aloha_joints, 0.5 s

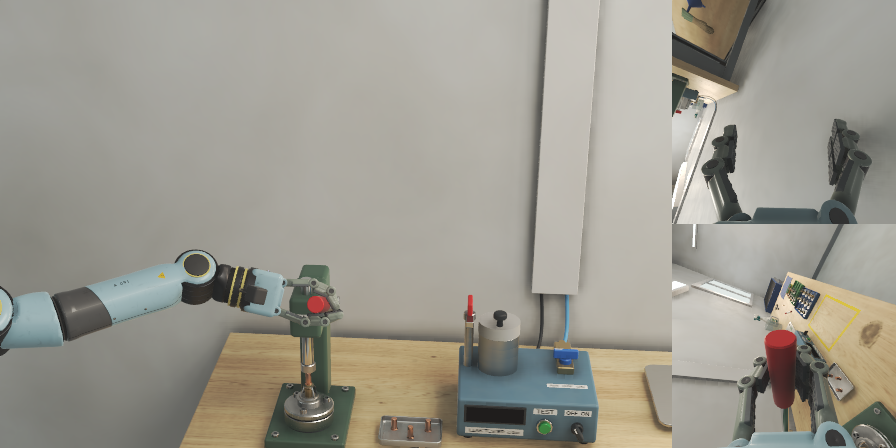R joints 16 53 75 -5 -34 -58, 582 -752 313, 74 -63 -24, -44 -18 -88, 2. L joints -49 -11 141 23 -41 -22, 290 170 160, 81 -21 -54, 11 97 -21, 104. Torso joints 645. Camera -384 -1980 1084, 57 73 -37, 78 -62 -1
[-0.853, -0.184, 2.469, 0.396, -0.710, -0.378, 1.00, 0.272, 0.923, 1.306, -0.080, -0.601, -1.011, 0.02, 0.645]

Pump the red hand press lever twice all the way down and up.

[-0.855, -0.169, 2.467, 0.395, -0.702, -0.361, 1.00, 0.655, 0.636, 1.336, -0.329, -0.983, -1.931, 0.00, 0.645]
